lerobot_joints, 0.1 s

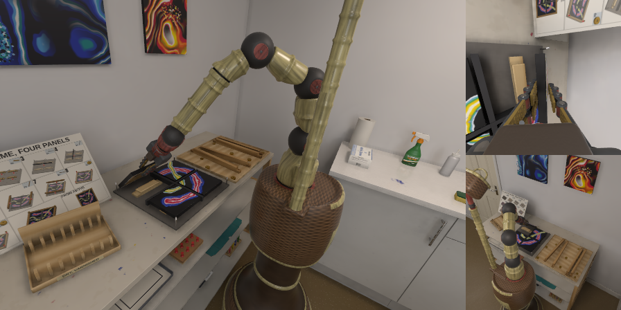R joints -38 9 48 88 -86 24 27, 624 318 980, 65 -1 -76, 76 -1 65, 23. Torso joints 265. Base. Camera -106 883 1515, 41 -79 -45, -86 -51 10
{"j1.pos": -37.6, "j2.pos": 8.7, "j3.pos": 47.6, "j4.pos": 88.1, "j5.pos": -86.3, "j6.pos": 23.7, "j7.pos": 26.9, "grip.pos": 17, "t1.pos": 264.8, "forward.pos": 0.0, "left.pos": 0.0, "turn_left.pos": 0.0}

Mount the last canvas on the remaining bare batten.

{"j1.pos": -38.7, "j2.pos": 6.6, "j3.pos": 51.8, "j4.pos": 87.6, "j5.pos": -89.5, "j6.pos": 24.0, "j7.pos": 31.6, "grip.pos": 21, "t1.pos": 264.9, "forward.pos": 0.0, "left.pos": -0.1, "turn_left.pos": 0.0}
